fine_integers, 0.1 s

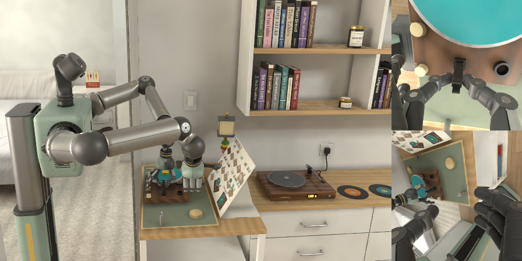R 539 -287 335, 7 61 -79, -9 -78 -61, 50, tips 0 -35 145, 23 33 147, 0 33 147, -23 33 146. L 456 154 105, -8 2 -100, 100 0 -8, 9, tips 0 16 144, 23 -78 145, 0 -12 147, -23 -78 145. Base. Camera 367 -1552 954, 13 94 -32, 99 -14 2
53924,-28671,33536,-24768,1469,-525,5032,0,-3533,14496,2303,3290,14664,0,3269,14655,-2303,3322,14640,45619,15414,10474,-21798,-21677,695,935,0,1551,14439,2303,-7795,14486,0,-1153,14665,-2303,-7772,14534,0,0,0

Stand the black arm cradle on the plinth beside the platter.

53922,-28650,33537,-24771,1468,-526,5016,0,-3496,14492,2303,3269,14621,0,3256,14658,-2303,3330,14633,45653,15397,10213,-21809,-21670,695,0,0,894,14280,2303,-7805,14478,0,-228,14315,-2303,-7762,14542,-12,20,1
